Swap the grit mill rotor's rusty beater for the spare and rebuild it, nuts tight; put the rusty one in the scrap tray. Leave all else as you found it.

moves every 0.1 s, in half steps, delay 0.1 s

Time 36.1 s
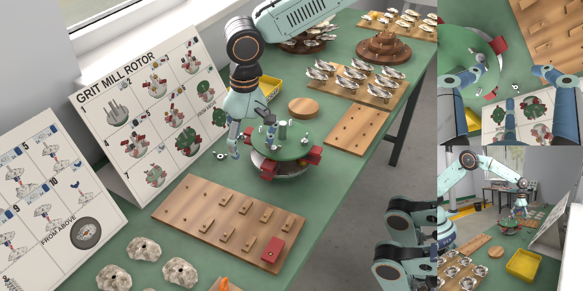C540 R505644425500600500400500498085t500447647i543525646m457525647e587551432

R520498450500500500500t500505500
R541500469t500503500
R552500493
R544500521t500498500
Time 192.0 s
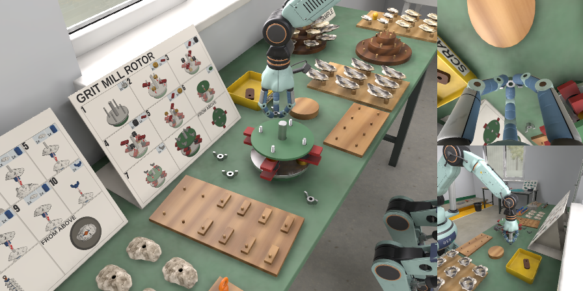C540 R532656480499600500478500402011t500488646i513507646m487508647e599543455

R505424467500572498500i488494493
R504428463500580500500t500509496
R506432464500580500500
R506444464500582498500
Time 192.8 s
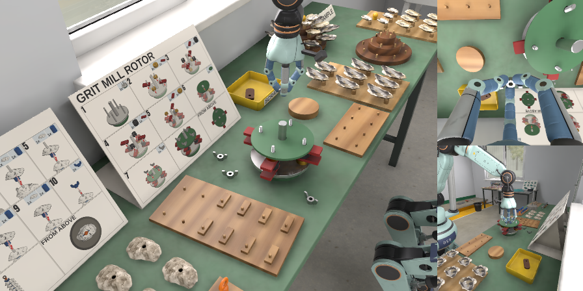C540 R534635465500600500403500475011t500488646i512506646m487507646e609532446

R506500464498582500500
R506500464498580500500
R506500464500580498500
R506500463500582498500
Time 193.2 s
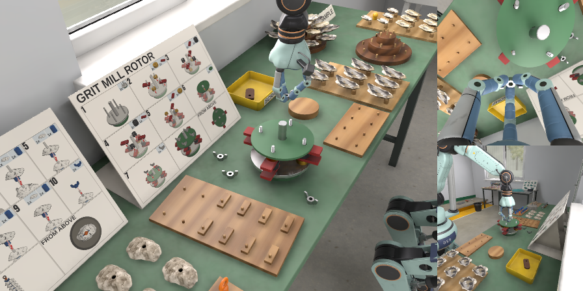C540 R535635456500600500409500542011t500488646i512506646m487507646e611531444

R506502464500578500500
R505514469498572500500
R504528475498560500500i488496494
R502536486500536500500
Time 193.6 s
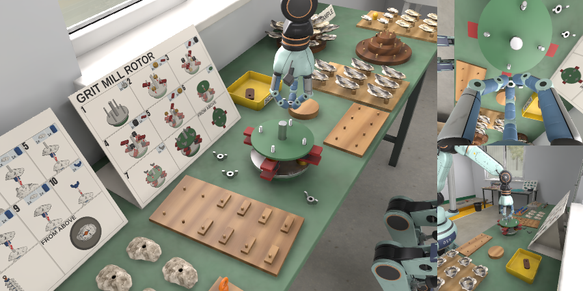C540 R536638450500600499443501582011t500488646i512507646m487507646e610530442

R501534494500514500500
R502520498
hold
hold
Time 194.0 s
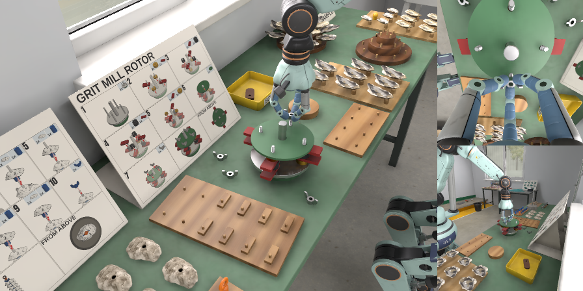C540 R536642449500600499448501586011t500488646i512507646m487507646e608532442

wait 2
R500502500
R498506498
R498508498
R500508500
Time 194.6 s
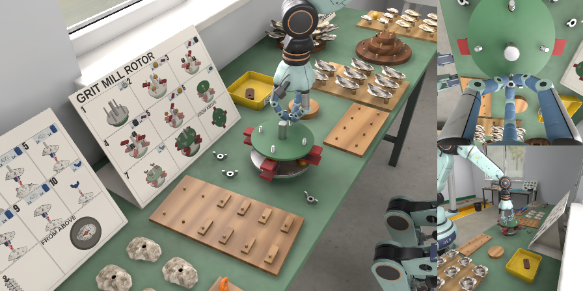C540 R536643449500600499448501586011t500488646i512507646m487507646e608532442

R500508500
R500510500t499509495m515492491
R500510500
R500508500
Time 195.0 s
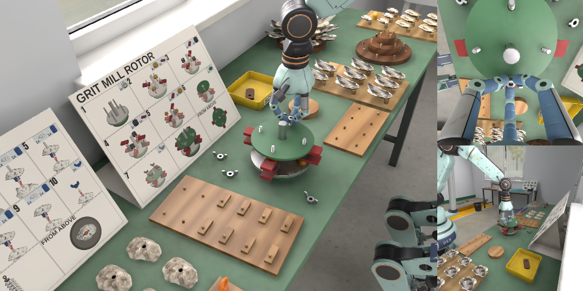C540 R536645449500600499448501586011t500489646i512507646m487507646e607533442

R500506500
hold
hold
hold
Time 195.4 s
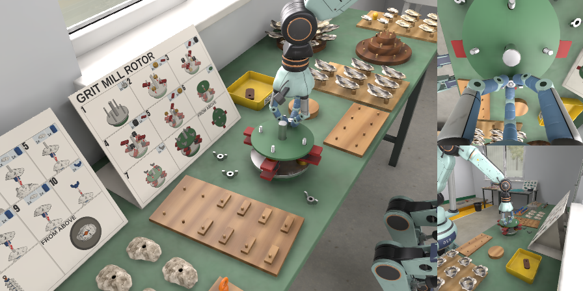C540 R536646449500600499448501586013t500487646i513507646m486508647e607533442

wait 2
Rt500505498i494498497m507496496
Rt500500499i499500500m501500500
Rt500498500i502501500m498501500
Rt500496500i503502500m497502500
Rt500488500i509506500m491505500
Rt500476500i522514500m479512500
Rt500467500i530518500m473516500
Ri522513500m479512500
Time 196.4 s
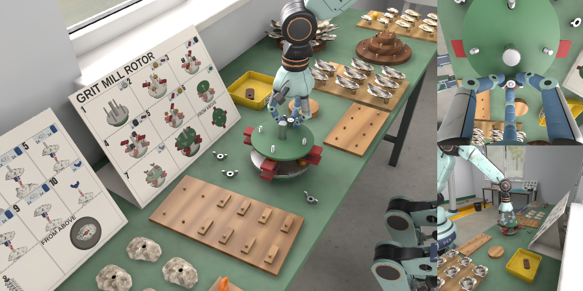C540 R536646449500600499448501586043t500471646i526515646m474515647e607533442

Rt500486500i512507500
hold
hold
hold
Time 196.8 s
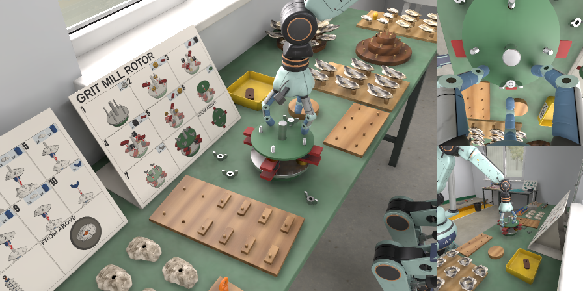C540 R536646449500600499448501586082t500451646i543525647m458524647e607533442

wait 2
R486496511
R471492521
R463490524
R463490524
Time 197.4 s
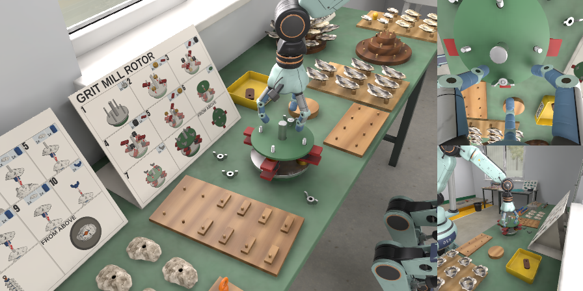C540 R531645452500600499448501586082t500451646i543525647m458524647e604535443

R462494529502502502500
R463498535
R481502544500500500500
R502502548
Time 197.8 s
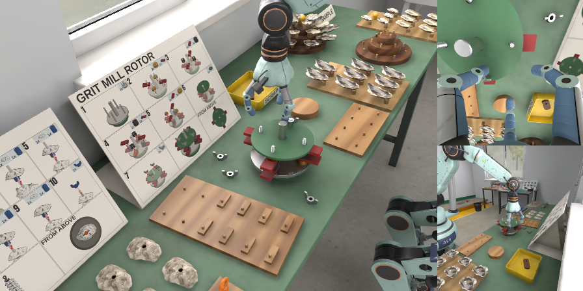C540 R525644460500600500449500586082t500451646i543525647m458524647e600539446

R527500538
R544500523
R550500498t500502500
R544500472
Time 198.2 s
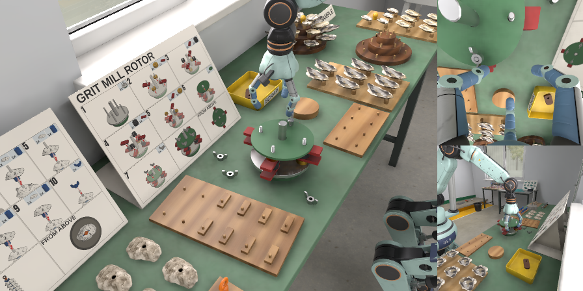C540 R532644464500600500449500586081t500453646i543525647m458524647e604536447

R521500454
R495500448t500497501
R471500460
R454500477t500496500
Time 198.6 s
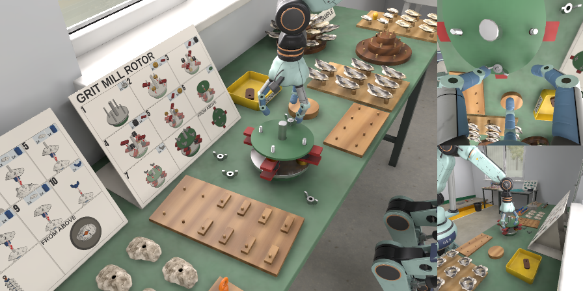C540 R533644455500600500449500586081t500452647i543525647m458524647e605535444

R450500504t500497500
R458502529
R480502548
R505500552t500503500
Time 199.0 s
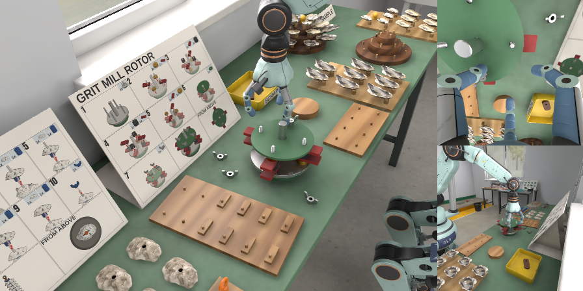C540 R525644460500600500449501586085t500447647i543525647m458524647e599540446

R531500537t500504500
R546500519t500505500
R550502494t500504499
R544502470t500501500
